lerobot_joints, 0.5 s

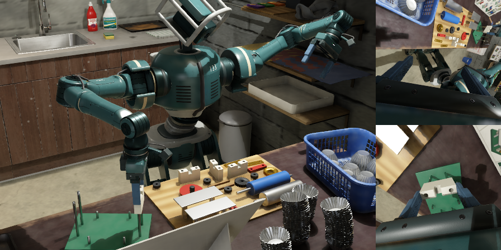R joints 116 57 -118 85 -76 86 -40, 499 -378 153, 0 0 -100, 90 -45 0, 75. L joints 54 113 -29 100 148 -104 12, 264 420 346, 10 -61 -79, -2 -79 61, 110. Torso joints 380. Base. Camera 1522 -715 851, -82 39 -42, 43 90 0
{"right_j1.pos": 116.2, "right_j2.pos": 57.4, "right_j3.pos": -117.7, "right_j4.pos": 85.1, "right_j5.pos": -75.9, "right_j6.pos": 86.2, "right_j7.pos": -39.7, "right_grip.pos": 68, "left_j1.pos": 53.7, "left_j2.pos": 112.7, "left_j3.pos": -29.0, "left_j4.pos": 99.6, "left_j5.pos": 148.1, "left_j6.pos": -103.8, "left_j7.pos": 11.7, "left_grip.pos": 100, "t1.pos": 379.9, "forward.pos": 0.0, "left.pos": 0.0, "turn_left.pos": 0.0}

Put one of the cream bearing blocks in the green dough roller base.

{"right_j1.pos": 108.4, "right_j2.pos": 57.6, "right_j3.pos": -120.8, "right_j4.pos": 86.1, "right_j5.pos": -78.8, "right_j6.pos": 75.5, "right_j7.pos": -39.1, "right_grip.pos": 60, "left_j1.pos": 53.7, "left_j2.pos": 112.7, "left_j3.pos": -28.9, "left_j4.pos": 99.5, "left_j5.pos": 148.2, "left_j6.pos": -103.9, "left_j7.pos": 11.8, "left_grip.pos": 100, "t1.pos": 379.4, "forward.pos": 0.2, "left.pos": 0.0, "turn_left.pos": 0.0}
